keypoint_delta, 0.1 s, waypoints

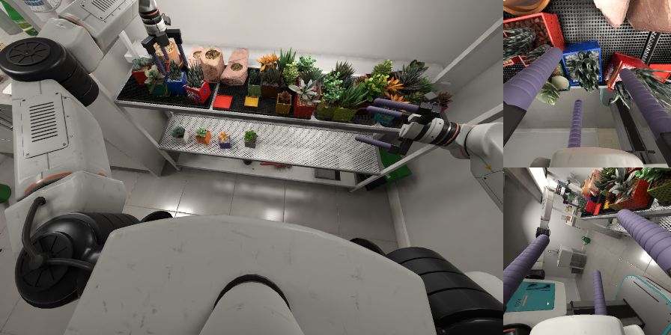R 353 397 346, -86 18 48, 52 33 79, 116. L -341 473 701, 0 100 0, 100 0 7, 100. Camera 605, 0 91 41, 100 0 0

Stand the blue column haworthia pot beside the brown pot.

R500500500499500500499500500 L500550494500500502500500502
